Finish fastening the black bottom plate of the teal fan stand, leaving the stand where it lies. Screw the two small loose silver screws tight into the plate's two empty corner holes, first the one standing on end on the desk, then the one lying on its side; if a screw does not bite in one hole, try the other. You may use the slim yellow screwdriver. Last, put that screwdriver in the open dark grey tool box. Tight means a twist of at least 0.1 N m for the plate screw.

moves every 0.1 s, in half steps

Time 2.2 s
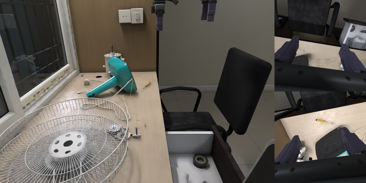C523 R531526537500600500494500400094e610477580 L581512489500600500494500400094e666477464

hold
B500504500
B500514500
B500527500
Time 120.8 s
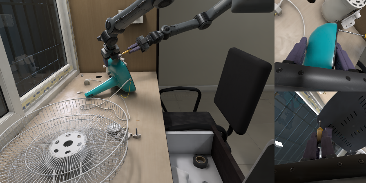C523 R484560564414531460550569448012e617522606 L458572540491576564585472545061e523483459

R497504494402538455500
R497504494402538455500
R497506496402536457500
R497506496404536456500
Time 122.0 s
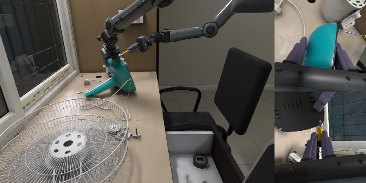C523 R484560564413532462465406501012e619533579 L458572540491576564585472545061e523483459

R497506496402536455500e494496499
R497506494411534459500e493496497
R499504494445522474500
R497504496480508489500
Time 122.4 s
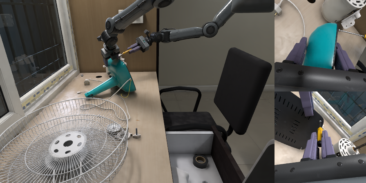C523 R484560564414532461450437560012e619533579 L458572540491576564585472545061e523483459

hold
hold
hold
hold
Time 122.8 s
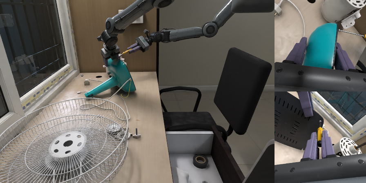C523 R484560564414532461450439561012e619532579 L458572540491576564585472545061e523483459

hold
hold
hold
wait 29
R504504497511496504500
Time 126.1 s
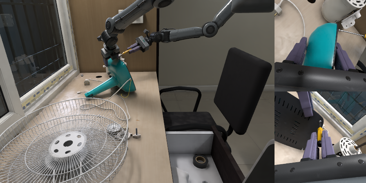C523 R484560564414532461450439561012e619532579 L458572540491576564585472545061e523483459

R508502499526492510500
R512498502547484519500
R515498506567474528500e516504548
R511498506582468536500e513498557
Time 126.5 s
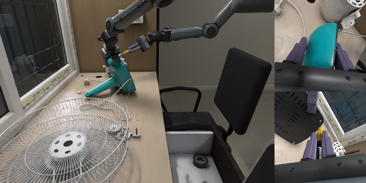C523 R486560565414533462455416529012e621534585 L458572540491576565585472545061e523483459

R507500503591466540500e507492556
R504500499594464542500
R504502499594464542500
R504502499594466542500
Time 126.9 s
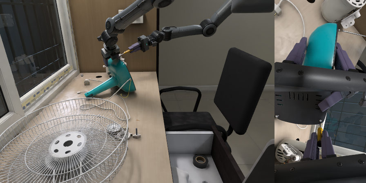C523 R486559565413532461487411456012e622531596 L458572540491576565585472544061e523483459

R504502499594466542500
R504500499594464542500
R504500501596464542500
R504502501596466542500e486464541
